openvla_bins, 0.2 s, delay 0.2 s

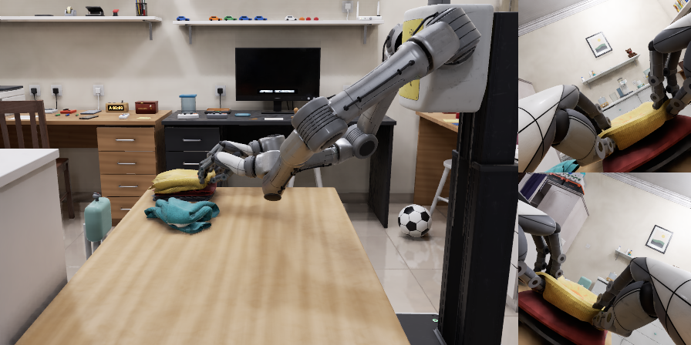R -154 -10 1689, -67 74 -9, -71 -67 -24, 2, tips 17 40 136, 26 57 137, 6 59 137, -11 52 132. L -161 21 1582, -66 61 43, 70 71 8, 1, tips 18 -45 133, 25 -61 135, 7 -63 135, -11 -57 131. Base. Camera 1222, 0 -97 -24

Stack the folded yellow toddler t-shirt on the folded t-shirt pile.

129 129 128 128 128 128 0 128 128 128 128 128 128 128 128 128 128 128 128 129 129 129 128 128 128 0 128 128 128 128 128 128 128 128 128 128 128 128 128 128 128
